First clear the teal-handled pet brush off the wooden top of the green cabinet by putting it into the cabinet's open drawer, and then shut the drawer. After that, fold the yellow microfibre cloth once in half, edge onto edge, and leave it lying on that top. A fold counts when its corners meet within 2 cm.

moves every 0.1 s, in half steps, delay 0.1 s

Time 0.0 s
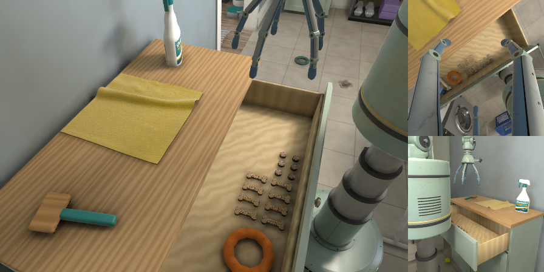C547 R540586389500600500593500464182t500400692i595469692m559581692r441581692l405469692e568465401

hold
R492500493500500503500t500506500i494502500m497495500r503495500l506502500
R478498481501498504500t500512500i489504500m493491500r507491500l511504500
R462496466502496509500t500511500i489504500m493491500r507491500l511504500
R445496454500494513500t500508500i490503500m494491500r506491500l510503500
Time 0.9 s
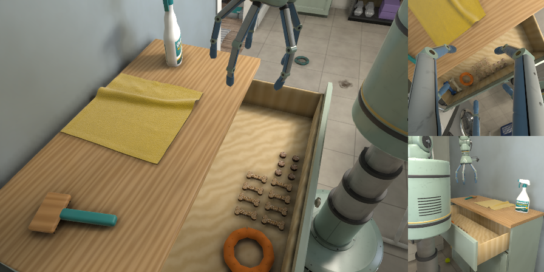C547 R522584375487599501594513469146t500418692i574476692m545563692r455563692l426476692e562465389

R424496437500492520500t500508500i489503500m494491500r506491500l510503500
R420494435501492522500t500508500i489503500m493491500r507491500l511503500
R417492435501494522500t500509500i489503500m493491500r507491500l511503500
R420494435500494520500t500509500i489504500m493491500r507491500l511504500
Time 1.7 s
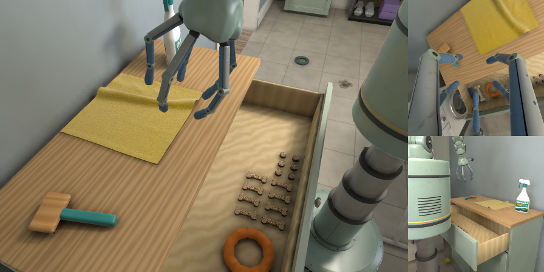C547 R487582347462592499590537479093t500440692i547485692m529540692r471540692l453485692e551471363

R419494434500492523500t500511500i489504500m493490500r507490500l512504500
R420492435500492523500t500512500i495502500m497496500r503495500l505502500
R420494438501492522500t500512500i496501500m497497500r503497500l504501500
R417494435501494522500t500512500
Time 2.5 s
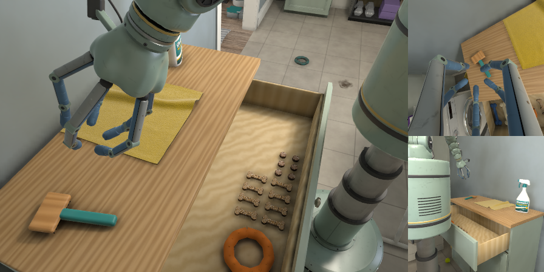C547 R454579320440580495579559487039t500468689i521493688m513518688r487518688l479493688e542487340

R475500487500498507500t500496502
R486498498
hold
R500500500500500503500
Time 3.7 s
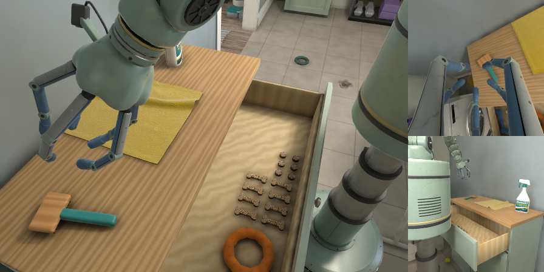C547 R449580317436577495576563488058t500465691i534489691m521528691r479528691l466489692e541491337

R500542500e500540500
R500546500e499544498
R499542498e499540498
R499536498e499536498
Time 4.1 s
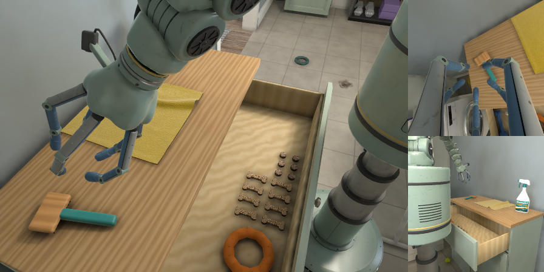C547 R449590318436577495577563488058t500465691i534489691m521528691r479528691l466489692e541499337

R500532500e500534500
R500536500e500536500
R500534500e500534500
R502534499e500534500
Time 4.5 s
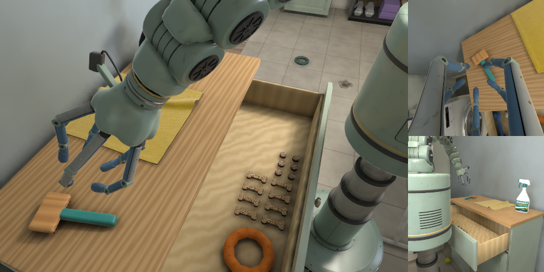C547 R449597318436577495577563488058t500465691i534489691m521528691r479528691l466489692e540507337

R500536500e500538500
R500540500e500540500
R500538500e500538500
R500536500e500538500
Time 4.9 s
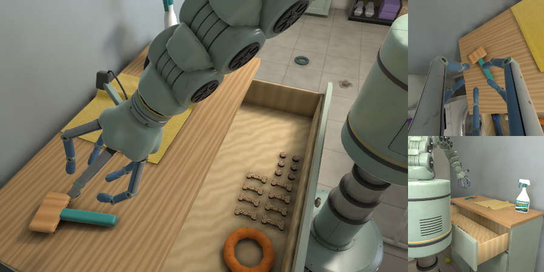C547 R449605317436577495577563488058t500465691i534489691m521528691r479528691l466489692e541515337

R499540498e500540500
R500538500e500538500
R500538500e500538500
R500536500e500538500
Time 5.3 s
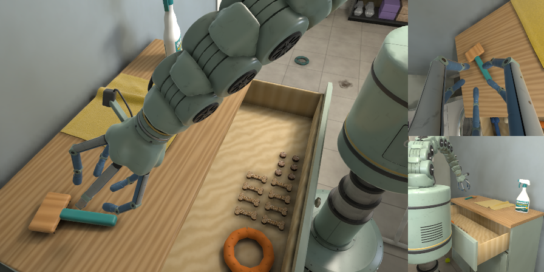C547 R449613317436577495576563488058t500465691i534489691m521528691r479528692l466489692e541523337

R500530500e501532502
R501516502e501520502
R500504503
hold
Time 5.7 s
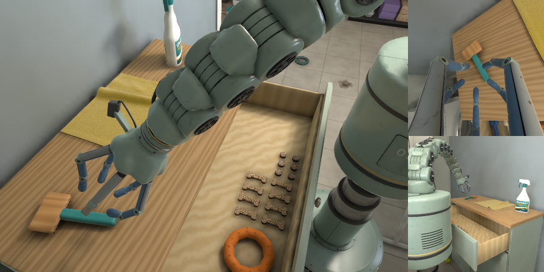C547 R449618317436576495576563488058t500465691i534489691m521529691r479528692l466489692e541530337

R500502500
hold
R500502500
R493508500
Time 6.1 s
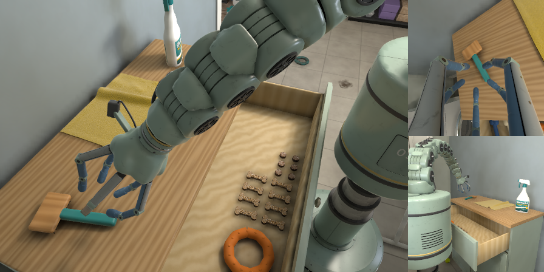C547 R449618317436577495576563488058t500465691i534489691m521529691r479528692l466489692e541530337

R484522499500500497500
R473540498
R464558500502498496500
R460558498
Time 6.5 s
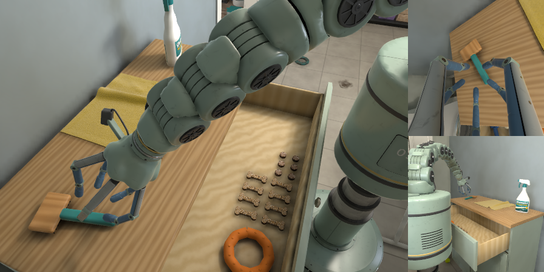C547 R445624317438578495578562489058t500465691i534489691m521529691r479528692l466489692e538535336

R470552498500498500500
R480542497
R486534501498500501500
R488530501
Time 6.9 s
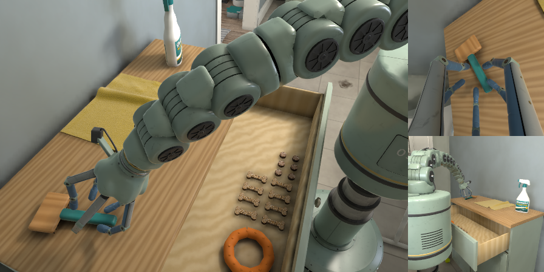C547 R440635317439579495579560490058t500465691i534489691m521529691r479528692l466489692e533549336

R493528500
R494524499
hold
R500508500
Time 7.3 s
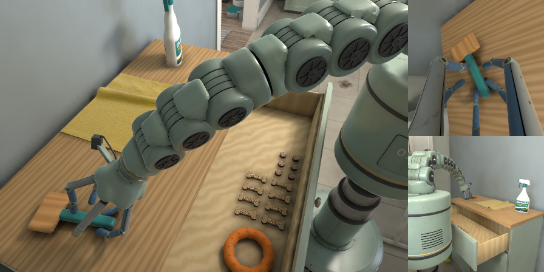C547 R438639317439579495579561489055t500465691i534489691m518525690r479528691l466489692e531555336

Rm504505502
Rm504506502
Rt500504500i495502500m500499502r503496500l505502500
hold
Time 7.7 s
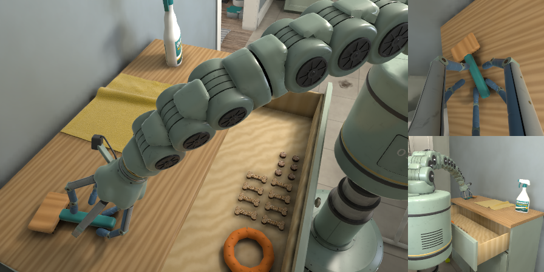C547 R438639317439579495579561489054t500465691i534489692m518525690r480528691l466489692e531555336

Rt500504500m499499501r503496500l505502500
R499506498t500504500i495502500m501502501r500499500l505502500
Rt500504500i495502500l505502500
Rt500504500i495502500l505502500
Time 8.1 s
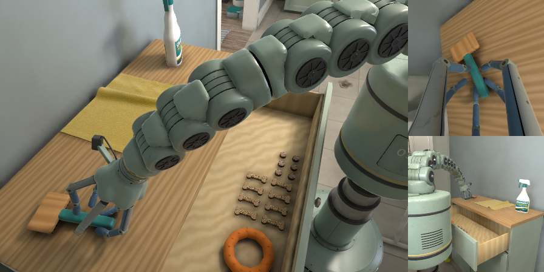C547 R438639317439579495579561489046t500471691i527491691m516522690r482525692l473491692e531556336

Rt500504500i495502500l505502500
Rt500504500i495502500l505502500
Rt500504500i495502500l505502500
Rt500504500i495502500l505502500
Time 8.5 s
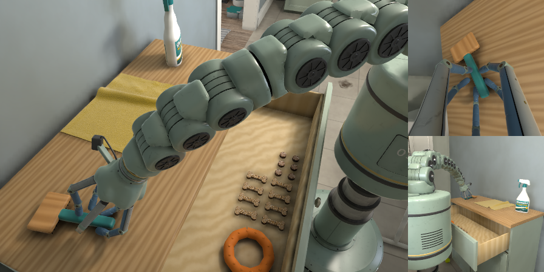C547 R438639317439579495579561489042t500476691i520493691m516522690r482525692l480493691e531556336

Rt500504500i495502500l505502500
Rt500504500i495502500l505502500
Rt500504500i499500500l505502500
Rt500504501l500500499
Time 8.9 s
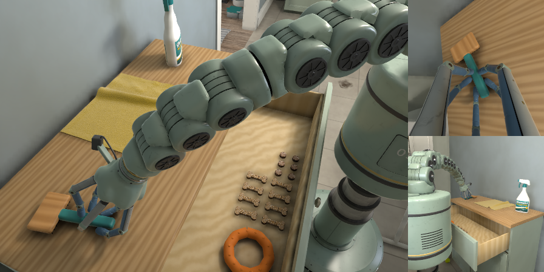C547 R438639317439579495579561489039t500482691i517495692m516522690r481526692l484495692e531556336

Rt500504500l500500499
Rt500505500
Rt500505500
Rt500505500
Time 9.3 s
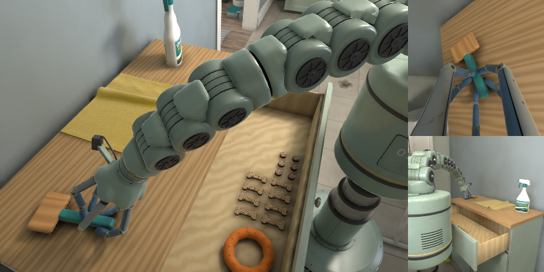C547 R438639317439579495579561489035t500487691i517494692m516522691r481526692l484495691e531556336

Rt500505500
Rt500501500i498501500m501501501
Rt500507497i488504495m494492498r507490497l510503496
hold
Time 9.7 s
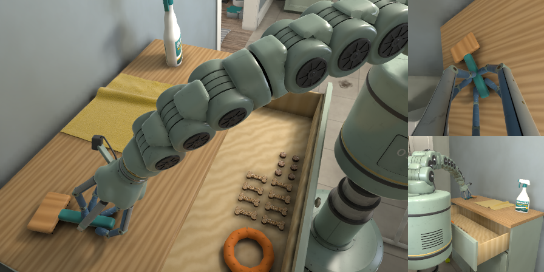C547 R438639317439579495579561489034t500490692i517495692m516522691r481526692l484495691e531556336

R502496499t500508497r507490497l509503497
R509480498i489504496l507502498
R513456497m494492497r508490496l508503498
R520434497i488504496m492490496r510488495l510504496
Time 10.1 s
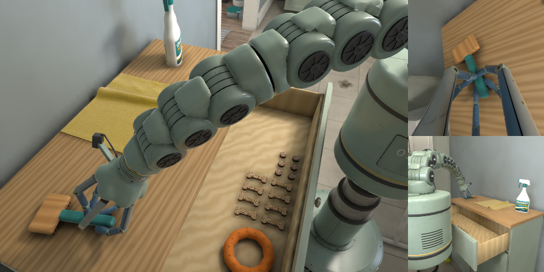C547 R439637317438579494579561489027t500497689i513496690m515521691r483524691l487496690e532553336

R524428499t500503498i489504496r509488496l510503496
R524422502t500504498i489503496m493490496r509487496l510503496
R529424505500504497500t500504498i489504495m492488495r510486495l511503495
R537428509500508497500t500504498i488504494m490487494r511485494l512504495
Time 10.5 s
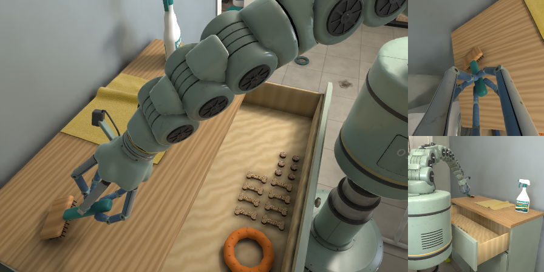C547 R444621316438578494578561489023t500500688i508497689m515520691r483523691l492497689e536538337

R546432517502514499500t500505498i486504494m489485494r512483494l513504494
R562446528503522498500t500506497i485505493m489484493r513482493l514505493
R571458536500528497500t500504498i488504494m490486494r511484494l512504494
R577472544500534497500t500495502i499500500m498497499r503495499l501500500
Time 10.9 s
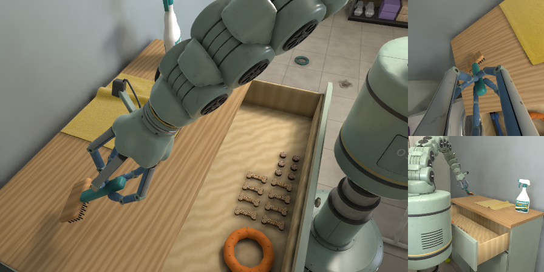C547 R455608321437578502576561480023t500501687i508497689m515520691r484522691l492497689e544521337

R581486553502538496500i501500500m499498499r503496499l499500500
R581490553502540496500t500495502r503496499l499500501
R581494553500540497500
R579492553500540497500
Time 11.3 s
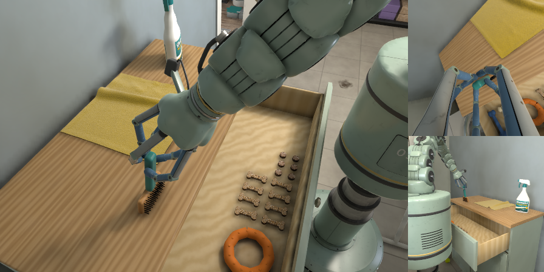C547 R473605333440578517568561460027t500497689i511497690m516522691r483523691l489496690e556511334

R579494553502540496500t500509496i486505494m490486494r511485494l515505493
R576492550500540497500t500519490i471509485m480472486r521472486l529509484
R580498555502540496500t500518490i471509484m479471485r521471485l529509484
R578500556502540496500t500516491i472509484m479471485r521471485l528509484
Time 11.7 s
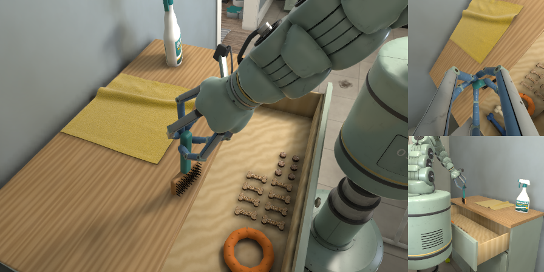C547 R490604345448579533555561443023t500501687i507498688m515521690r484521690l493498688e567506331

R574500557502540499500t500516491i471509483m478470484r522470484l529509483
R575502561502542499500t500517491i470510483m477469483r523469484l530510483
R572506564502542496500t500518490i469510482m476467482r523468483l531510482
R567508564500540497500t500519489i467511481m476466481r524467482l532510481
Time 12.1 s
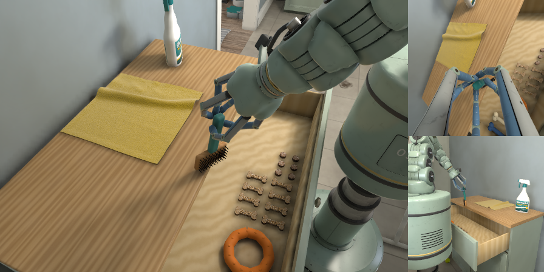C547 R506604359459579546537561430023t500502687i507498688m515520690r485521690l493498688e574504330

R568510569500540497500
R568512572502540499500
R563514572502540499500
R563518575502540499500
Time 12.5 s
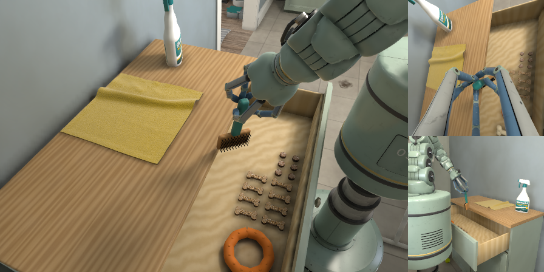C547 R521606374473579555516560422023t500502686i507498688m515520690r485521690l493498688e575503332

R563520578500538497500
R561522579500538497500
R558522579502540499500
R558522582502540499500
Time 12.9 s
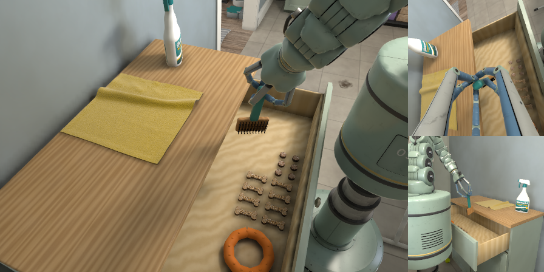C547 R536611391490579560494560420023t500502686i507498688m515520690r485521690l493498688e572505338

R557522580502536499500
R553520573500532500500
R542516558500528500500
R530510542500520500500
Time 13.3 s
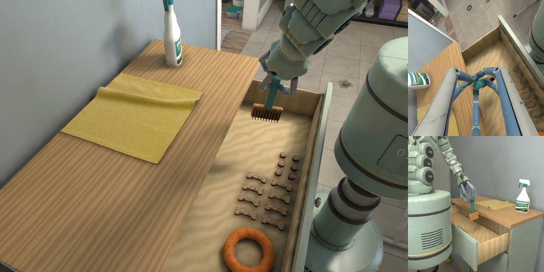C547 R548615408507579561474560425023t500502686i507498688m515520690r485521690l493498688e567507348

R518506527502512499500
R509502511
R501502502500502500500
hold
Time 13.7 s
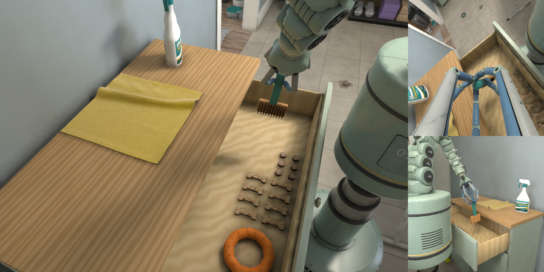C547 R552617413512579561468561427023t500502686i507498688m515520690r485521690l493498688e565509353

hold
R505510514
R512522529
R518534547
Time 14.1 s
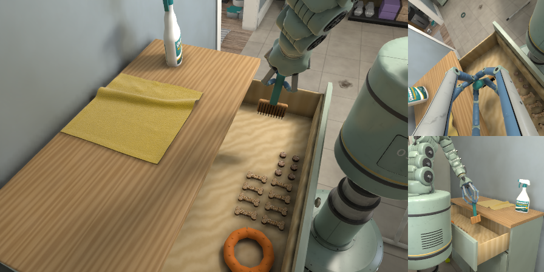C547 R553618414512579560468561427023t500502686i507498688m515520690r485521690l493498688e564509353

R525542559
R529548564
R529548564
R529550564
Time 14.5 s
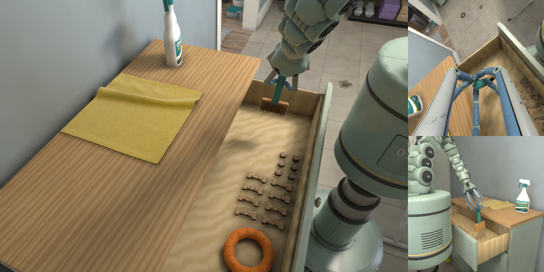C547 R558628427512579560468561427023t500502686i507498688m515520690r485521690l493498688e560517359

R528550566
R528550566
R529550564
R523550553
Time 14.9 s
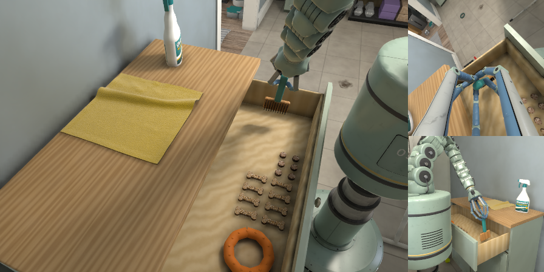C547 R564639441513579560468561427023t500502686i507498688m515520690r485521690l493498688e556530366

R516550541
R508550517
R496548495
R488540474
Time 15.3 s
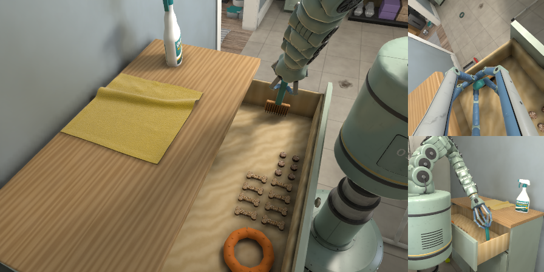C547 R567650448513579560468561427023t500502686i507498688m515520690r485521690l493498688e554543371

R485532461
R482524453
R482524451
R483526452t500516490m477468482
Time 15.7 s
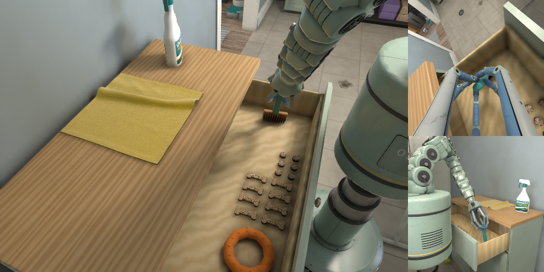C547 R563656439512578561468561428024t500504686i507498688m514519690r484522690l493498688e553549365

R481528452t500515491i468510481m477469483
R480532455t500509496m477469482
R479530450t500507497m476469482
R481532452t500506497m476470482
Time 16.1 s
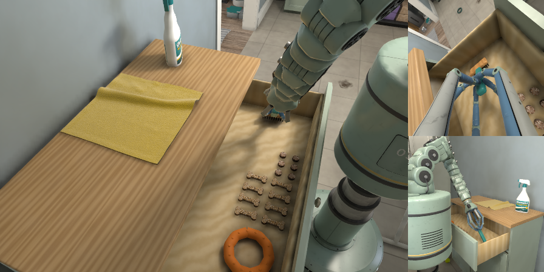C547 R559662429512578561468561428028t500511682i503499687m513518689r483523691l497499687e552553358

R481536452m476470481
R485538458t500504498m476471482
R485540464t500503499m476472482r526464481
R483544465m475473482
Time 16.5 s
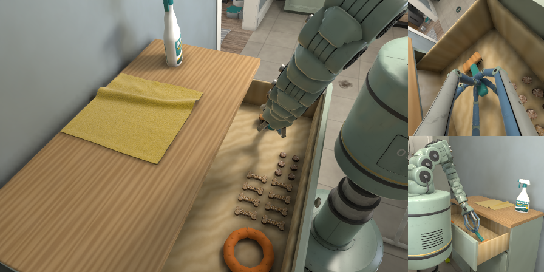C547 R556669419512578561468562428029t500513681i503499687m512517689r483524691l497499687e551558352

R490544470t500501500m475473482r527464480
R489542473m474474482r527464480
R493538480t499499501m474475482r528464480e490526510
R493538485t499499501m473476482r528464480e486526511
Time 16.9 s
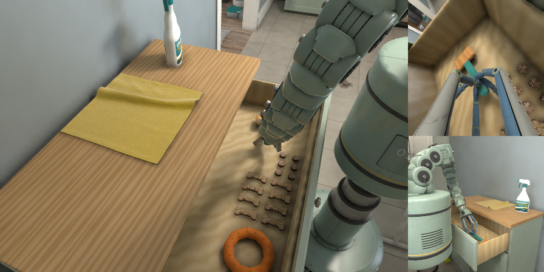C547 R553678413512578561468562428030t500514680i503499687m511516689r482524691l497499687e551566352

R495536486t499498502m473476483r528463480
R497534490t499498502m473477483r528463480
R497530490t499498502m472478483r529463480e491524512
R495518494t499498502m472479483r529463479e491512505
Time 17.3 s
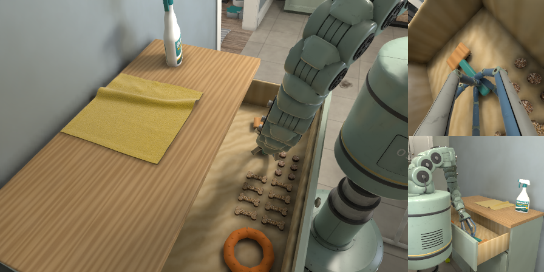C547 R552686410512578561468562428029t500513681i503499687m511515689r482525691l497499687e549572355

Rt499498502m472479483r529463479
Rt499497502m472480483r530463479
Rt499497502m471480483r530463478
Rt499498502i478507487m478485488r523471485l522507488
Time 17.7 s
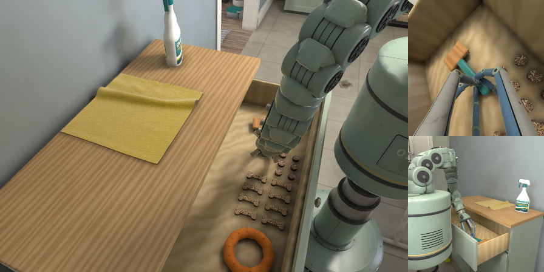C547 R552687410512578561468561428029t500513681i503499687m511515689r482525691l497499687e548574355

R500496500t500500501i492502497m492495497r508490497l508502497
R499486498t500500499i501500500m500501500r500500501l499500500
R497472492t500499500m501501500r499501500
R495460486t500498500i501500500m501501500r499501500l499500500
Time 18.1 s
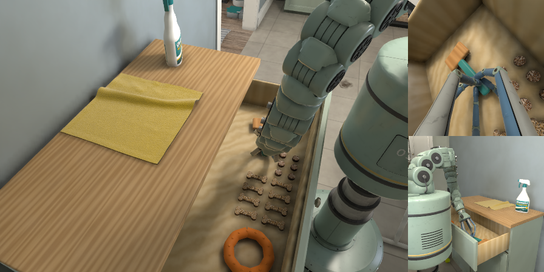C547 R552685410512579561468561427031t500513681i505498688m512516689r481526692l495498688e548572354

R489444476t500497500i501500499m501501499r499501499l498500499
R486430465t500490502i507498500m503504500r498503499l494498500
R482418453t500473507i515495502m508511501r494508499l486495502
R483414445502498499500t500466509i521493504m512517502r491512500l480493504
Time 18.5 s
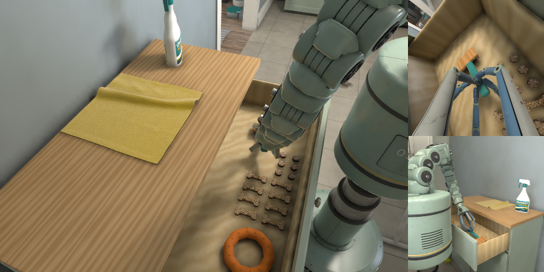C547 R549672404511579560468560427032t500505682i509497687m515520689r479529691l491497687e548561346

R487414434500494500500t500469507i519494503l481494503
R494420426501490502500t500482503i512496502m505506501r497504500l487496502
R504432416500484503500i506498501m500500501r501499500
R512444407501478504500t500497500m498497500r502497500
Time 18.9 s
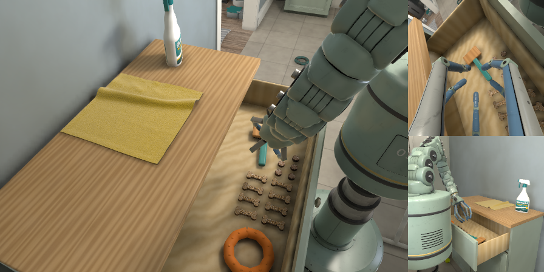C547 R547655389505580560472559424070t500469691i530490691m525535691r471540691l470490691e555544334

R521452403502474506500m498497500r502497500
R524458400500470507500t500499501m497496500r503497500
R527464401498468507500m497496500r503496500
R533470402498468507500m497496500r503496500
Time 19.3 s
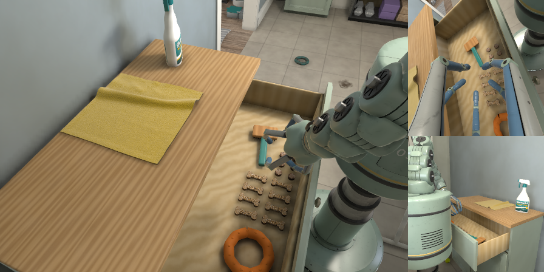C547 R550645368488580559485557419065t500467691i531490692m522531691r474536691l468490691e575534316

R536476399499466508500r503496500
R542482400497464510500r503496500
R548488405497464510500r503496500
R550494411499466508500r503496500
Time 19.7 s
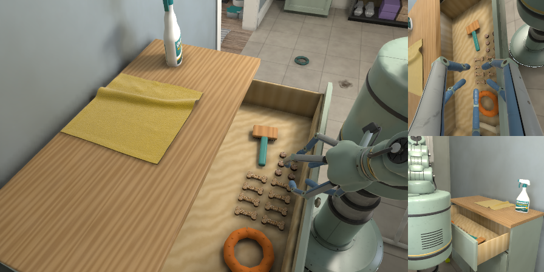C547 R557640346467580551502554416058t500467692i531490692m520528691r477531691l468490691e602530303

R551498413498466507500
R551500413496464508500
R553502414496464508500r501499500
R551510415497464510500
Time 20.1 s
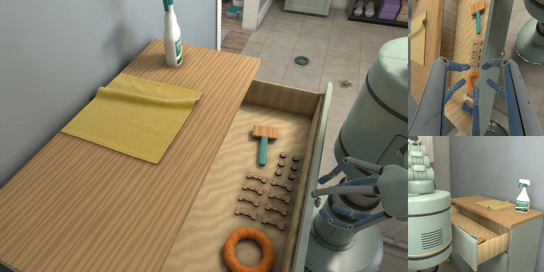C547 R567639327449577538521554418056t500467692i531490692m520528691r480528691l468490691e629532297

R541536425496470508500
R529562442498476507500
R511582469500484503500
R497594492
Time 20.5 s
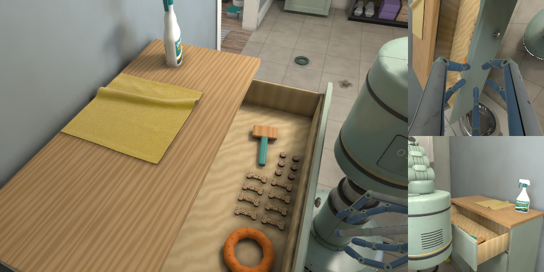C547 R575648311437574526534555424055t500467692i531490692m520528691r480527691l468490691e649542296

R491594502
R489586506e467568500
R492566503e465550497
R494544502e473532498
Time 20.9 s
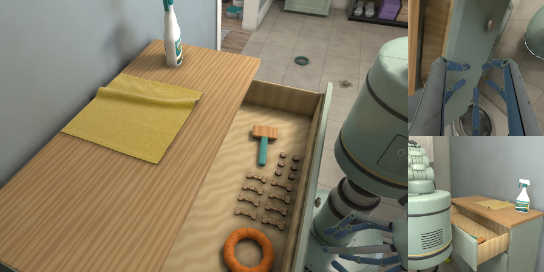C547 R573667312437573525534556424055t500467692i531490692m520528691r480527691l468490691e646560296

R498524501e487516500
Re497504500
hold
hold
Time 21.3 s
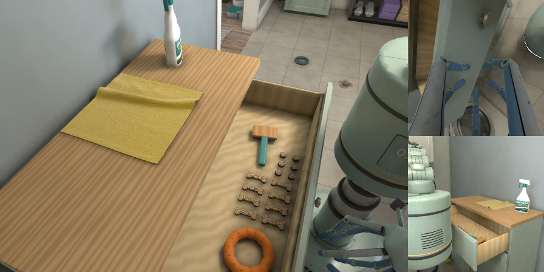C547 R573672312437574525535555424055t500467692i531490692m520528691r480527691l468490691e642565295

hold
hold
R485500504
R470500510e473504498
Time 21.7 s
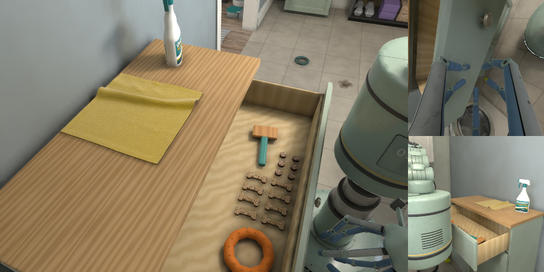C547 R572672312438574524535555424055t500467692i531490692m520528691r480527691l468490691e642565295

R459500516e465502497
R458502517500500503500e465504497
R450502521502500506500e460512500
R441504525503500510500t500498500e455520504
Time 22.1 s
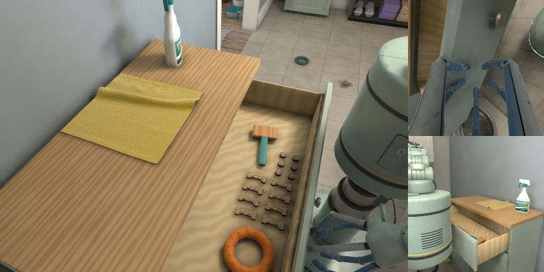C547 R564672315437574524535555424053t500470691i531490692m520528691r480527691l471490691e635565295

R426506532504500512500t500495501l496499501e440526508
R420508534505500514500t500493501l495498501e429530512
R418510535505500514500l494498502e421530515
R416508535505500516500t500492502e418532515
